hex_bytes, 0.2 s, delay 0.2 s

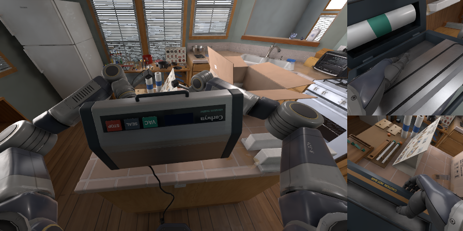R 39 424 483, -23 92 -30, -11 28 95, 53, tips 16 10 124, 23 78 126, 4 79 126, -13 78 122, -27 76 109. L -61 248 214, 45 -12 -89, -30 -96 -2, 0, tips 64 -96 79, 23 -80 104, 5 -84 111, -13 -78 106, -44 -63 90. Base. Head 0 41. Camera 1562, 0 67 75, 100 0 0

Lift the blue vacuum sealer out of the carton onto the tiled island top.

7A087195A80080080099980080080080080080080080080080080080080080080079C6877D3800800800FFF800800800800800800800800800800800800800800800800800800800800
